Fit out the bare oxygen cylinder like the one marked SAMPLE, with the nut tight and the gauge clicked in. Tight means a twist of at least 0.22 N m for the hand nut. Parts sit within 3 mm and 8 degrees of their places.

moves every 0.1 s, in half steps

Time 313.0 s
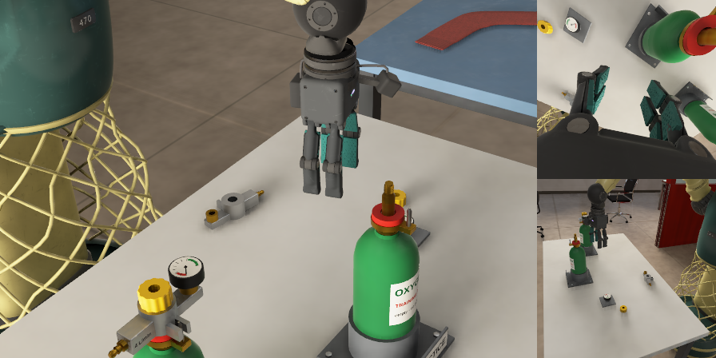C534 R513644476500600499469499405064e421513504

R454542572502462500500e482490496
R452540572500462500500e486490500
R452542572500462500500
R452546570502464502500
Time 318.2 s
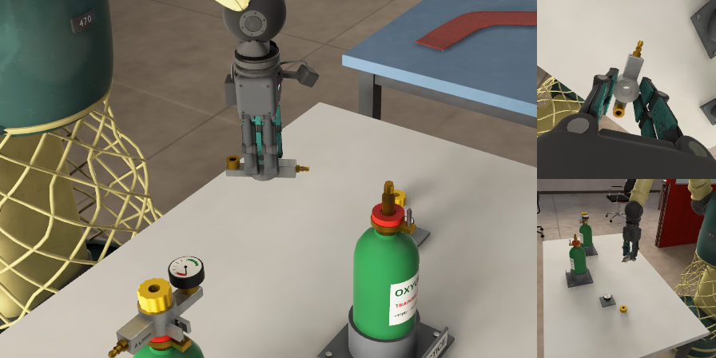C534 R492656508500600500482500402037e418504515

R535456450498560500500
R535456448498558500500
R535454448500558500500
R535454450500560500500
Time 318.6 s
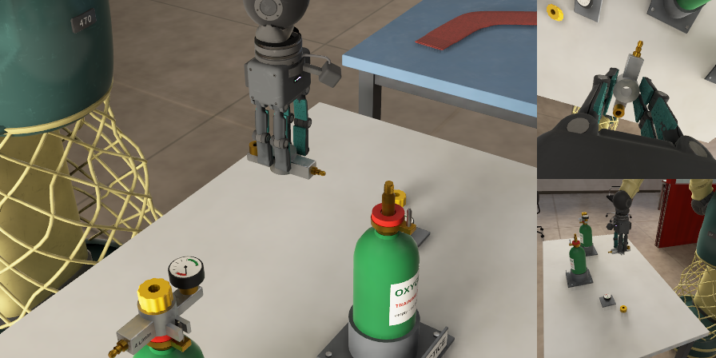C534 R500646497500600501440500420037e419503520

R535456452498560500500
R536456454498560500500
R537456453498558500500
R535456448500558500500
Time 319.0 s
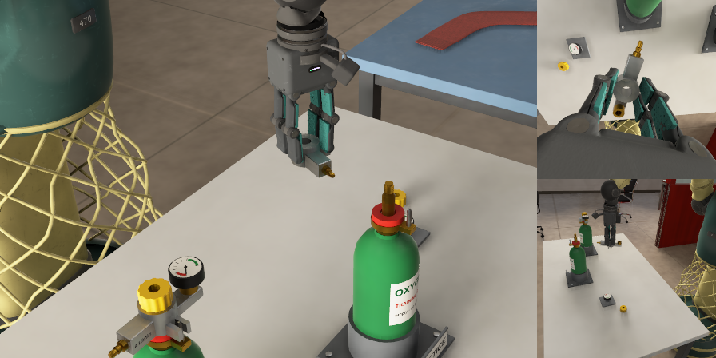C534 R507637486500600500411500455037e424503527

R535456448500558500500
R536456446498560500500e526512516
R534454446498560500500
R532456446498558500500
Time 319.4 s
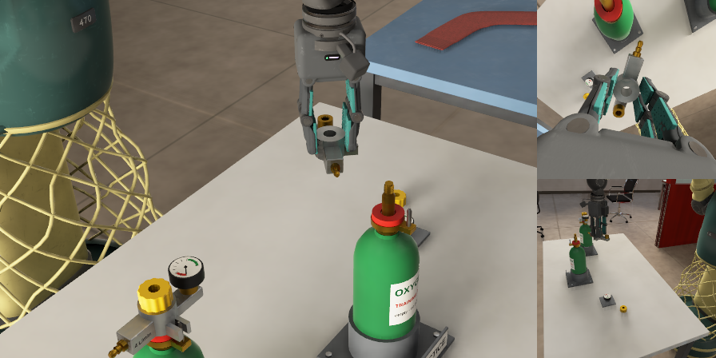C534 R515627474499600500400499499037e430506530

R534462446498558500500
R538466445500558498500
R542472443500558498500
R543484437498552500500
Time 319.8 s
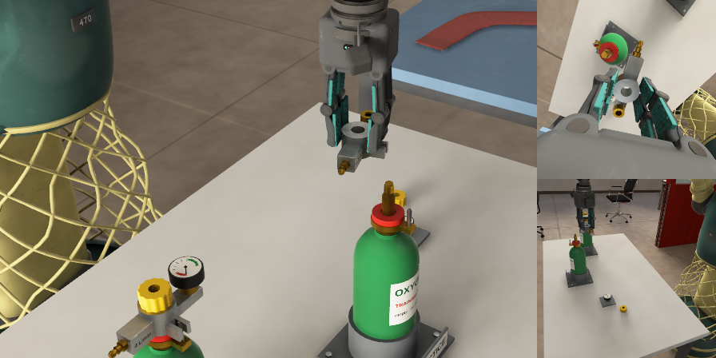C534 R523619461500600501410500543037e438513530

R543496437498542500500
R531512454498524500500
R516522472
R506514489
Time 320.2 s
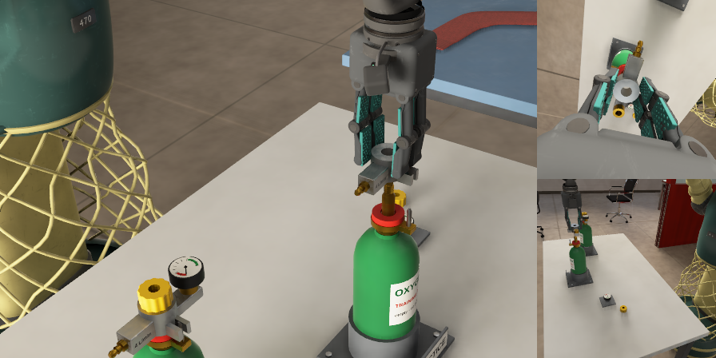C534 R530621450499600500421499561037e445522525

R502502498500500498500
hold
R498498500500500500500
hold
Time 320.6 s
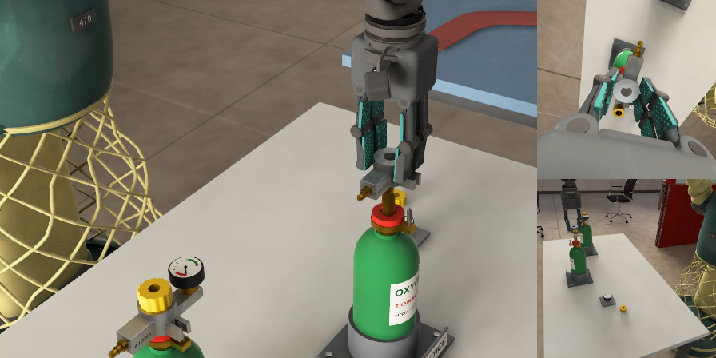C534 R530622450500600500421500561037e445522524

R500498502
hold
R499498504
hold
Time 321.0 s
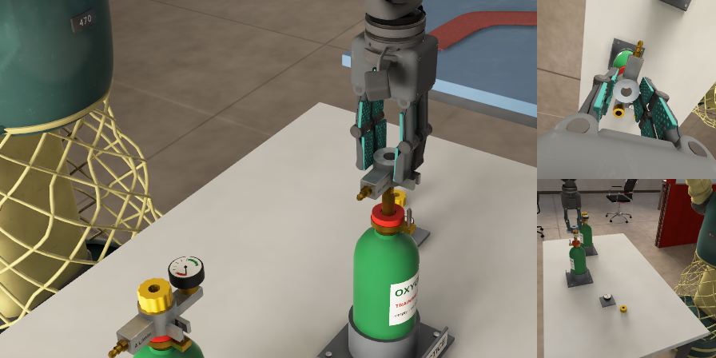C534 R530622450500600500421500561037e445522524

hold
hold
R500508502
R501518504
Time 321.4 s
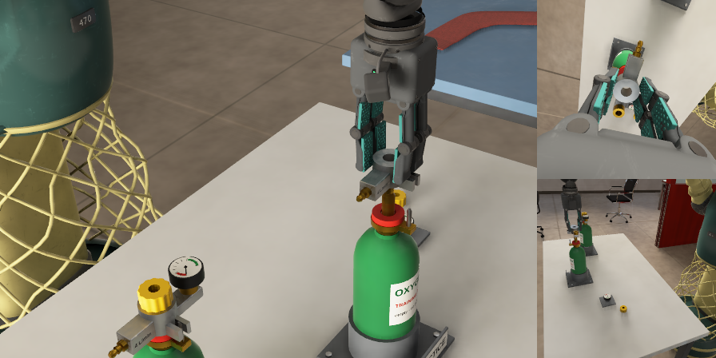C534 R530623451500600500421500561037e445523524

R501524504
R500524502
R498522502
R498522502
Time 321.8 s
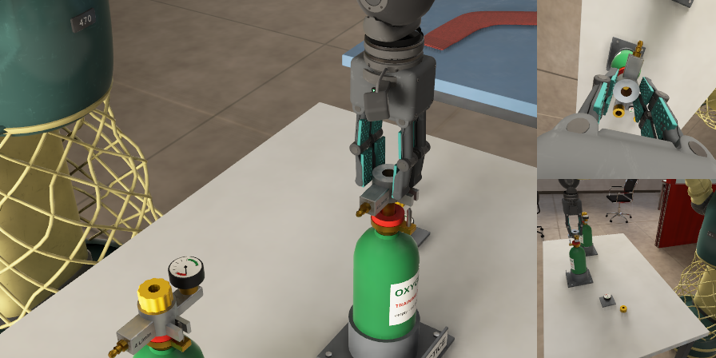C534 R530629451500600500421500561037e447524524

R500524500
R500526500
R500522500
R500518502
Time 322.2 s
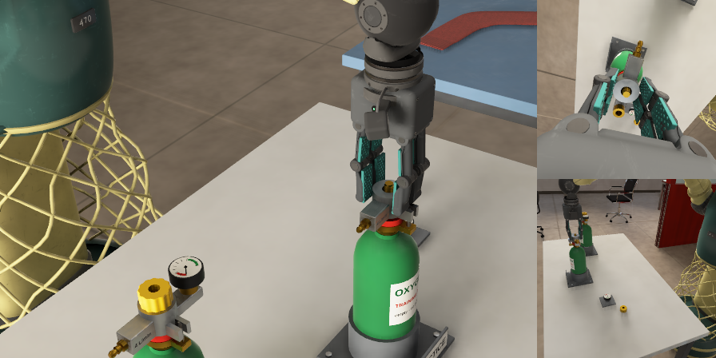C534 R530634451500600500421500561037e448526523

R500508502
hold
hold
R500502502500500500527
hold
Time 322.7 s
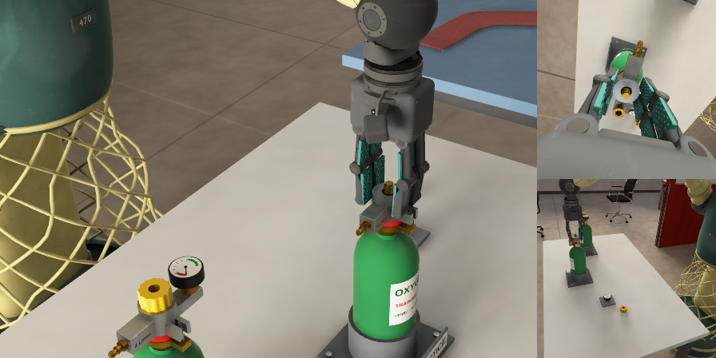C534 R530635451500600500421500561043e448527523

R500500500
hold
R500488502
R501470508
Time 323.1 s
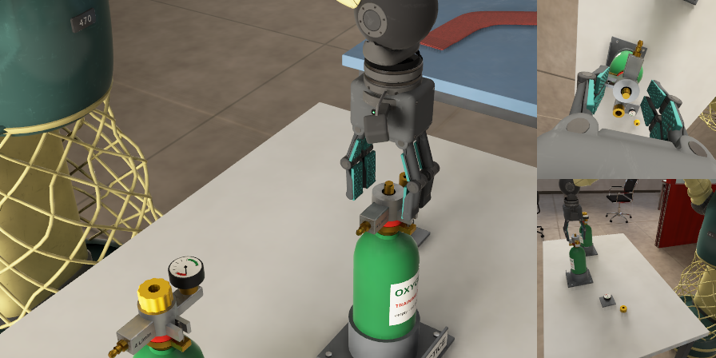C534 R530634451500600500421500561064e448526523

R505458525500496500500
R509458550500490500500
R513470568500476500500
R514490579500458500500
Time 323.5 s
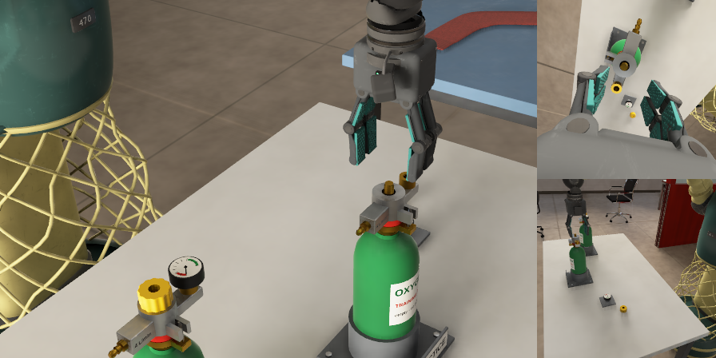C534 R532626460500600500415500553064e446521530

R513510583500446500500
R516526587500442500500
R517538585500442502500
R516548579500442502500
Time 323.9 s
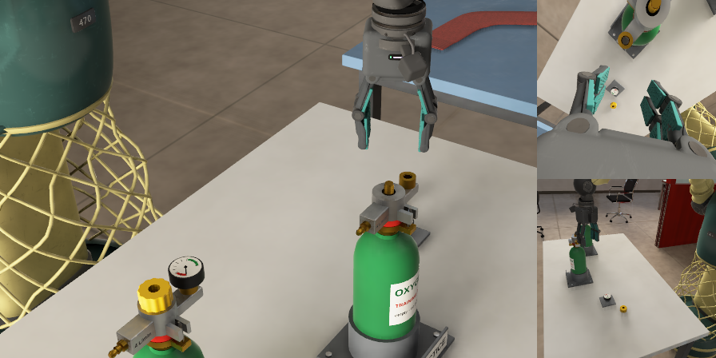C534 R536631479500600499401500512064e445518535

R513554570502442500500
R511558568502442500500
R511560568502442500500
R513562570500442498500
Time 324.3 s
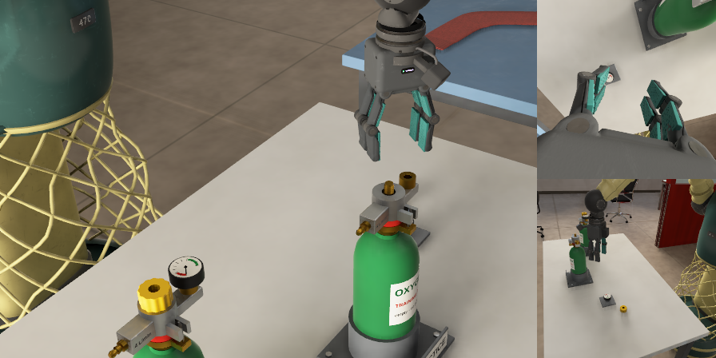C534 R539644494499600500405499468064e447520535

R511562568500442498500
R507564566502442500500
R509562564502442500500
R511562564500442500500
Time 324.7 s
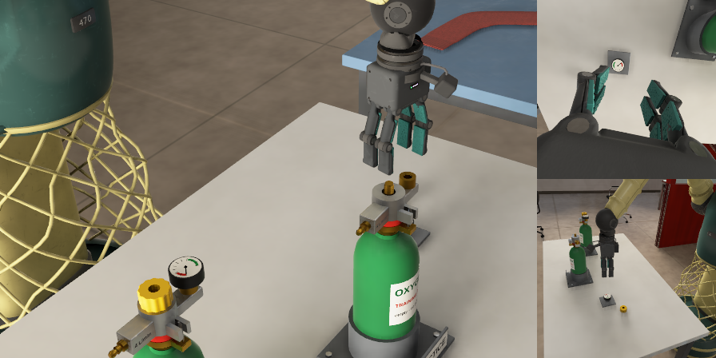C534 R541658509500600500429500430064e451525533

R511560566500442500500e520530489
R511558568500442500500
R511560566500442498500
R513560566500442498500
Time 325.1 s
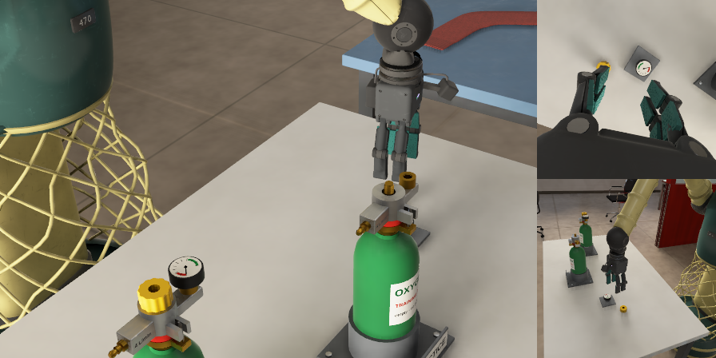C534 R544672524500600499467499406064e456532532

R512564562502444500500
R507570553502452500500
R503566537500466498500
R501552520500484498500
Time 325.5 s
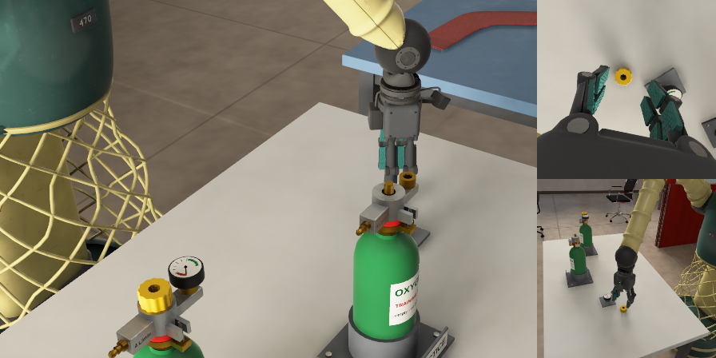C534 R546687535500600500502500400064e462542532

R501534508500496500500
R500514502
R498502500
hold
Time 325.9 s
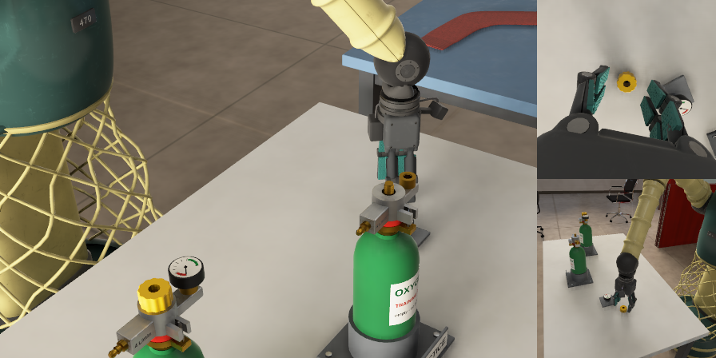C534 R546691536500600500504500400064e464545533

hold
hold
hold
R500500498
hold
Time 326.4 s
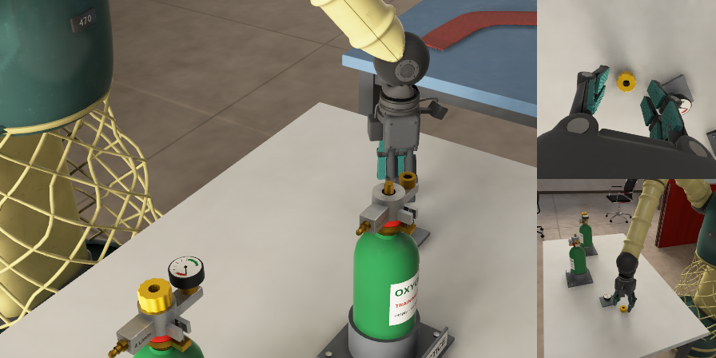C534 R546691536500600500504500400064e464545532

hold
hold
R500514502
R501528504
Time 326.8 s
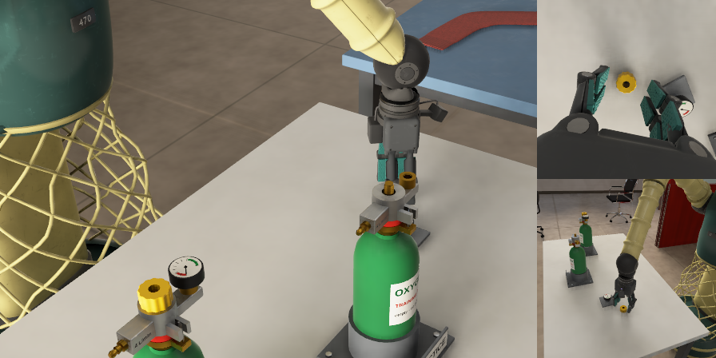C534 R546693536500600500504500400064e465546532

R503532505
R503524505
R500512502
hold
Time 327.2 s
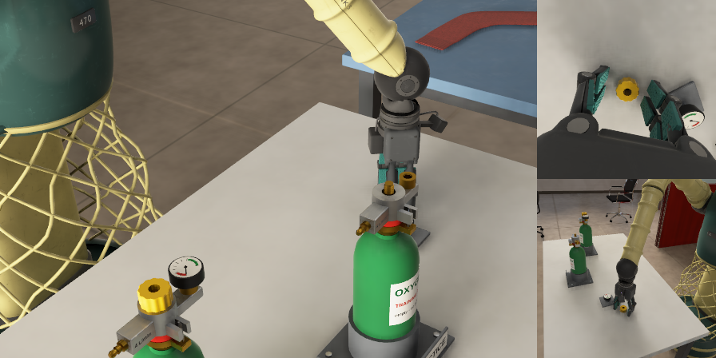C534 R546698536500600500504500400064e467550533

hold
R500498502500500500460
R500500502500500500460
R500500500500500500460
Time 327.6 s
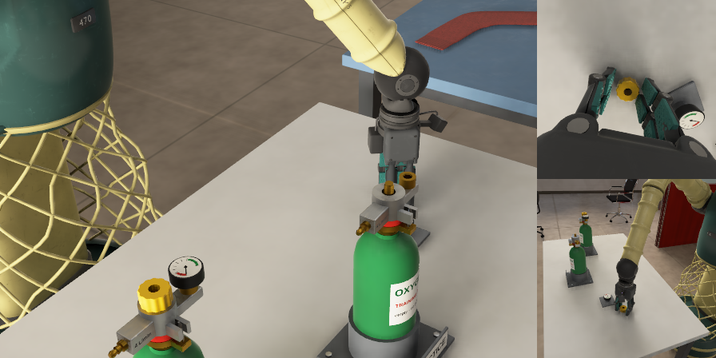C534 R546698537500600500504500400033e467550533

R500500500500500500460
R500498500500500500490
R500498500500500500490
R500496500500500500490
R502484500
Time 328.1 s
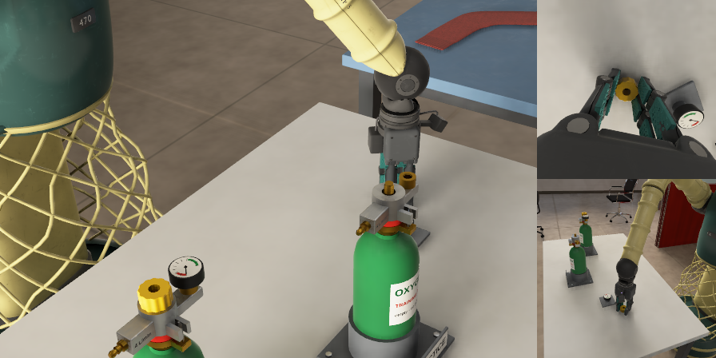C534 R546697536500600500504500400031e466550533

R502466500
R502448500
R500440500
R500446500
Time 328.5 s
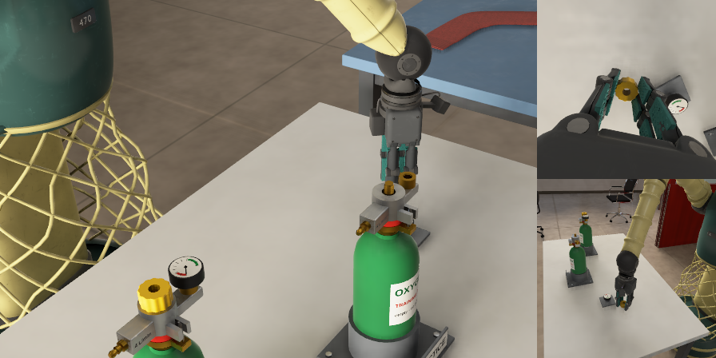C534 R547687536500600500504500400031e463543533

R500464502
R500482500
hold
hold
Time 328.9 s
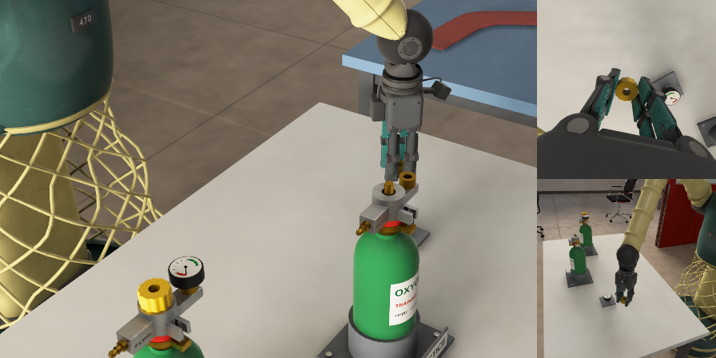C534 R547682536500600500504500400031e461540533

hold
R498484488500496500500
R496468469500488500500
R493450451500470498500
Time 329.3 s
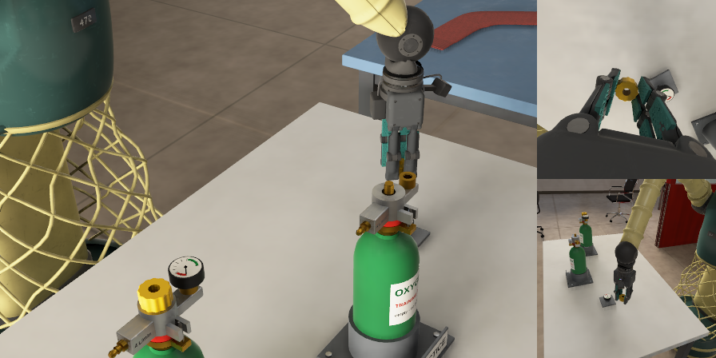C534 R546679533500600500508500400031e459538531

R488440440500452500500
R487434436500444500500e453480417
R489434436500442500500e451484417
R489434434500440500500
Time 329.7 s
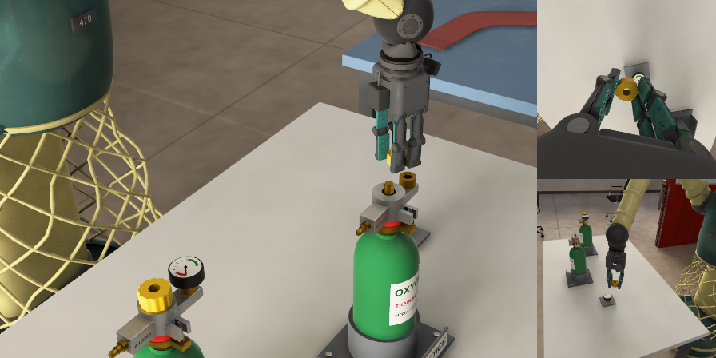C534 R544665520501600500547500412031e449533514

R489436434500440502500
R489436436500440502500
R486438438500440500500
R486436440500440500500
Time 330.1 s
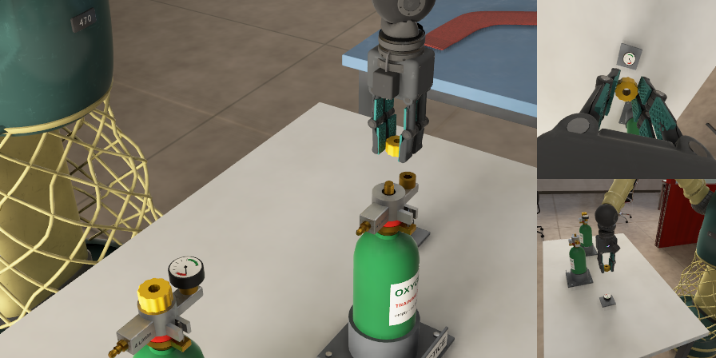C534 R541651505500600500582500442031e438531499

R488434440500442500500
R490434438500440502500
R492436436500440502500
R491440432500440500500
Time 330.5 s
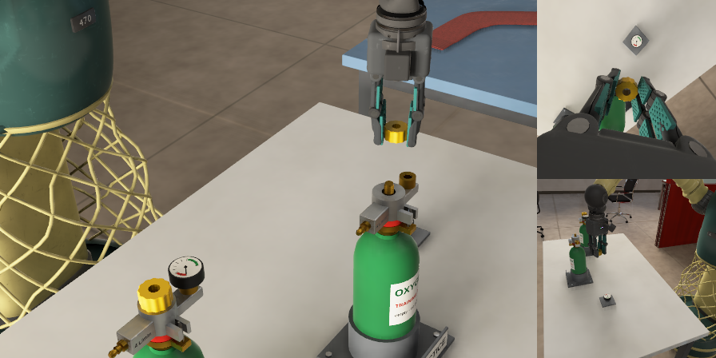C534 R538636492500600500599500485031e428531488

R490442428500440500500
R488448426500440500500e462520450
R486458421500440500500
R483472417500442500500
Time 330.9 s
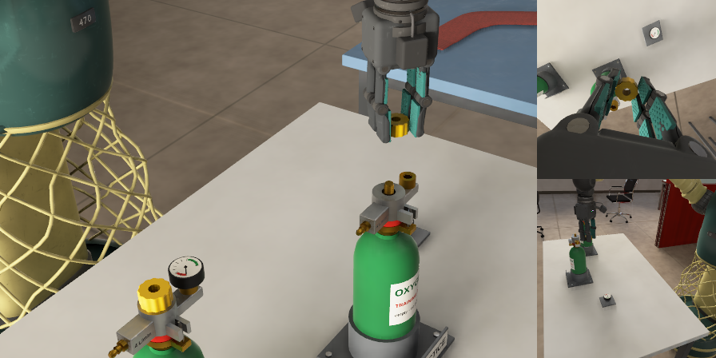C534 R535625475500600501595500530031e419535477

R481482415498442500500
R484490413498448500500
R487500416500458500500
R492514438500474500500
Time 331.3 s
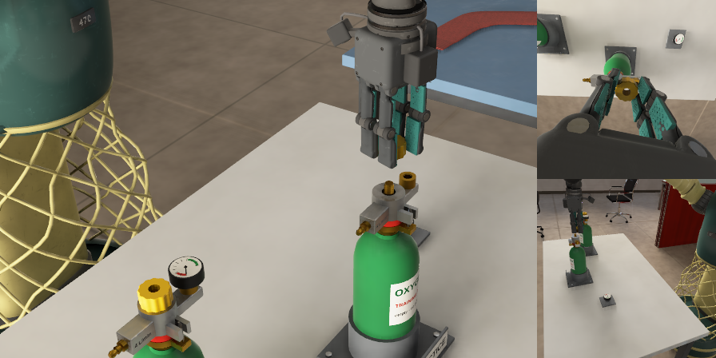C534 R531622456500600501577500564031e414542469

R498522467
R499514490
hold
hold
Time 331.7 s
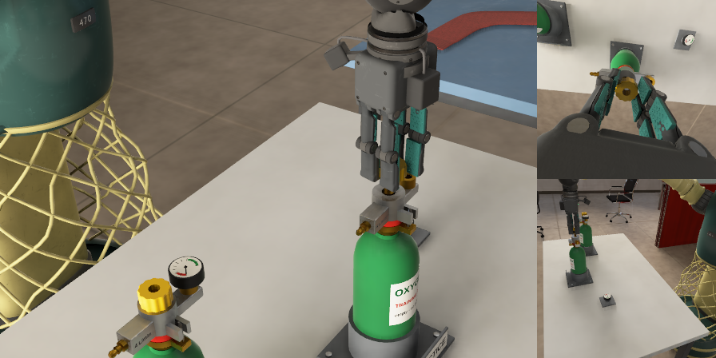C534 R531626451500600500574500567031e414544467

R500500500
R500502500500498500500
R498502500500490500500e497510492
R496502499500480500500
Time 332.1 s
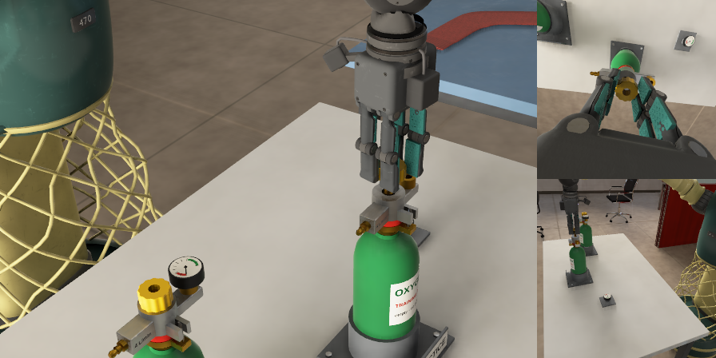C534 R531626451500600500572500570031e414545467

R496504497500476500500
R496506497500478500500
R498508500500480500500
R500508502500482500500
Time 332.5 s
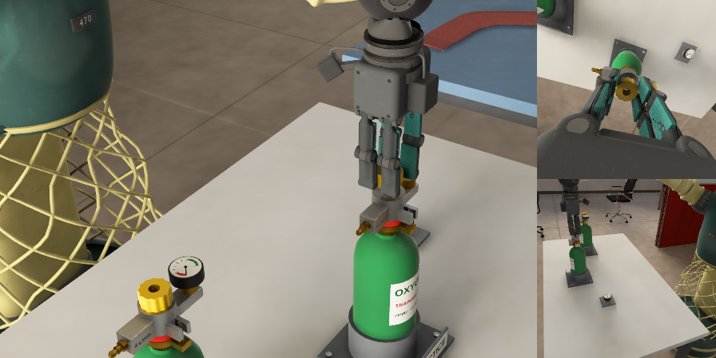C534 R530627450500600500559500581031e413547465

R500512502
R500514502
R498512500
R498504500
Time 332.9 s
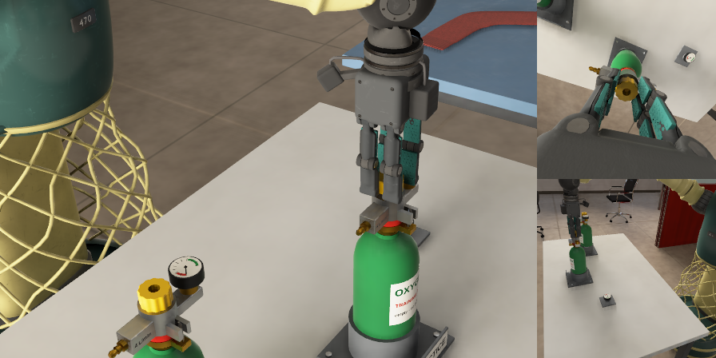C534 R530630451500600500555500583031e413548464

hold
hold
R498502500500544502500
R498502500500590502500e508480517
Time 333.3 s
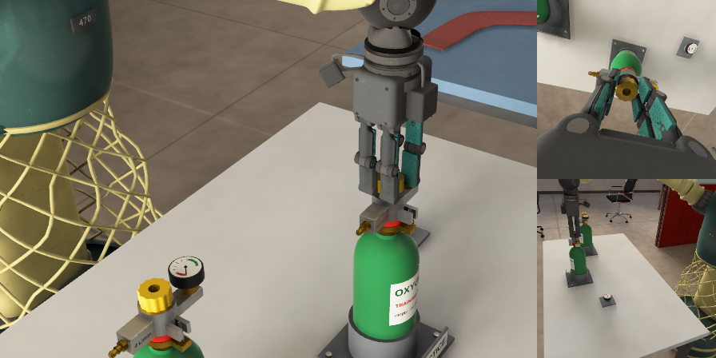C534 R530630451500600500573500569031e414546465

R498502500500606502500
R498502500500606502500
R496502499500608500500
R496502499500608500500e511474526
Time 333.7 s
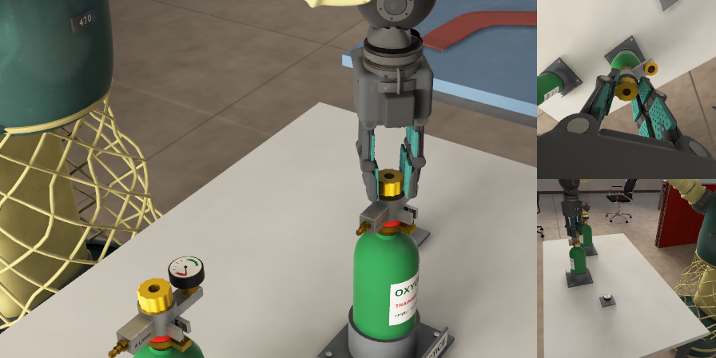C534 R530630451501600500600499494031e416540471

R498502500500608502500
R498502500500606500500
R498502500500608500500
R498502500500608502500e519476535
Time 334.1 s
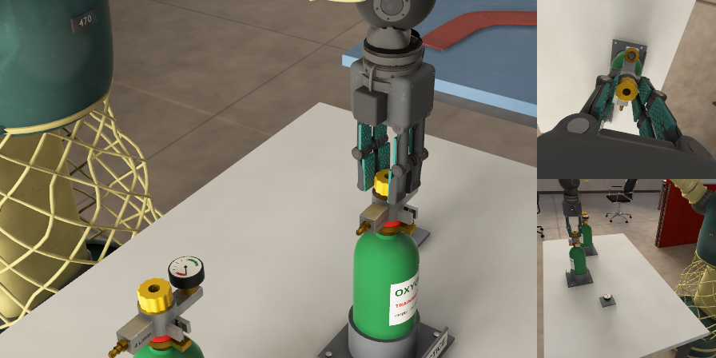C534 R530630451501600500564500423031e419534478

R498502500500608502500
R500502500500608500500
R500502500500606502500
R498502500500606502500
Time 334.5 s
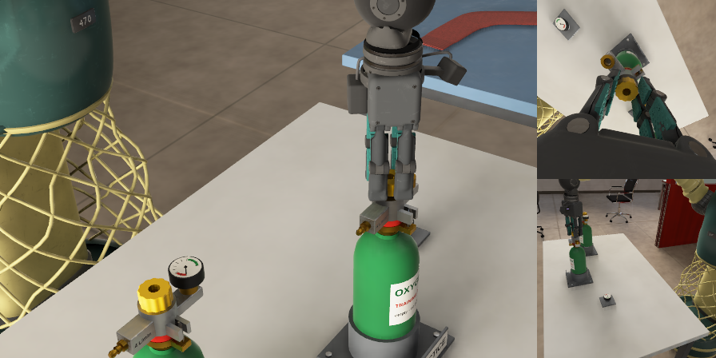C534 R530630451501600500488500401031e424529487

R498502500500606500500
R498502500502608500500e526484544
R500502500502606500500
R500502500502606500500
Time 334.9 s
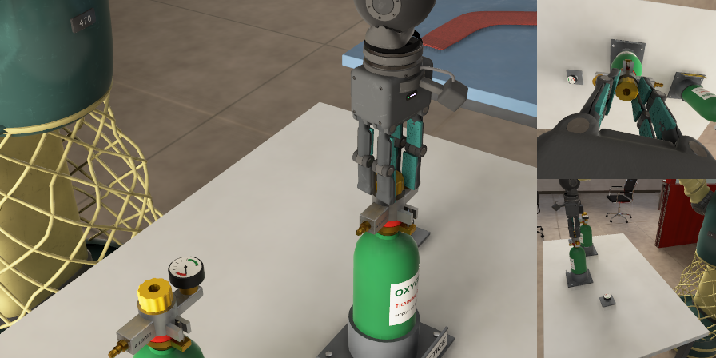C534 R530630451500600500420500441031e430524498

R500502500502606500500
R500502500500606500500e530494546
R498502500500606500500
R498502500500606500500
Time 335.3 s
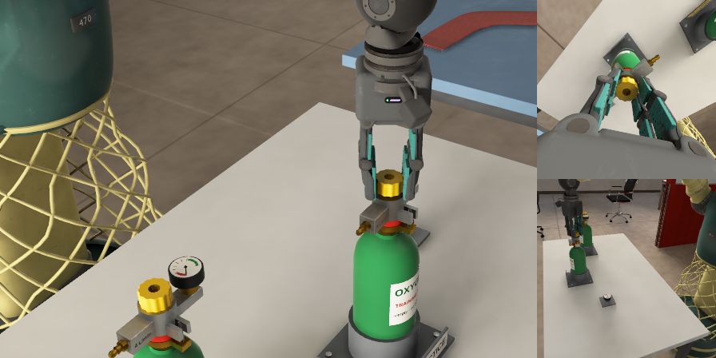C534 R530630451500600500402500518031e437523509

R498502500500606500500
R498502500500606500500
R498502500500606500500
R498502500500606502500
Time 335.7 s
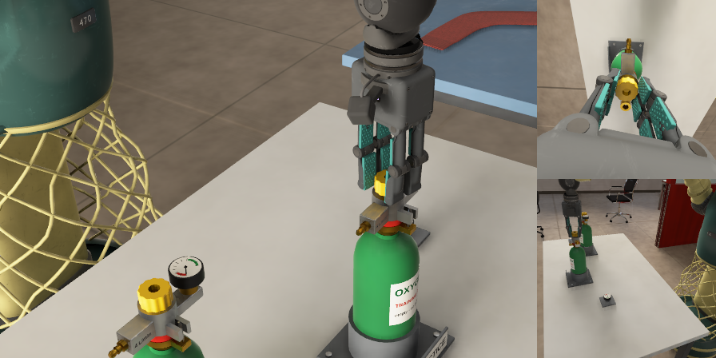C534 R530630451501600500446500584031e444524520

R498502500500606502500e532514545
R498502500500598502500
R498500500500560502500
R498500500500522502500
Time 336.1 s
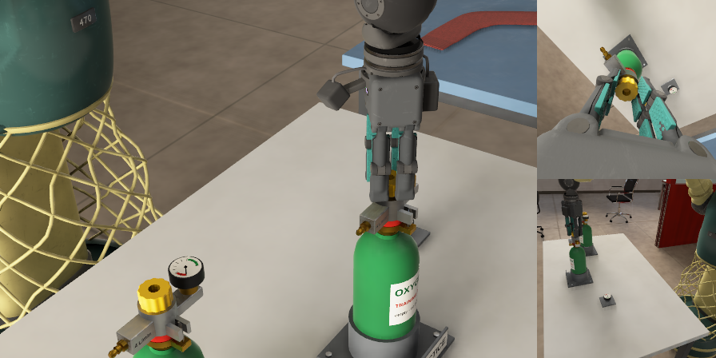C534 R530630451500600500500500600031e450526528

hold
hold
R498500500500498502516
hold
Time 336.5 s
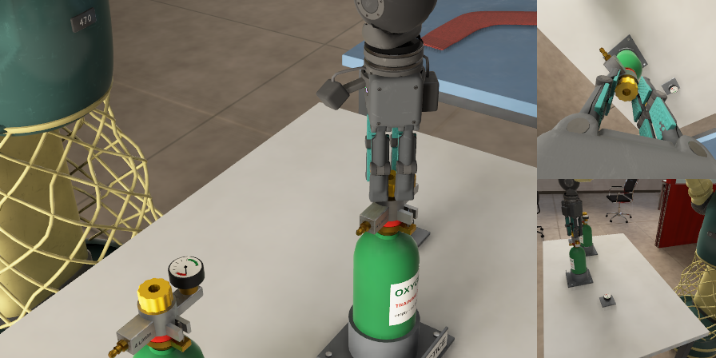C534 R530630451500600500501500600038e450527528

hold
hold
R500500502500498500500
R500502502500484500500
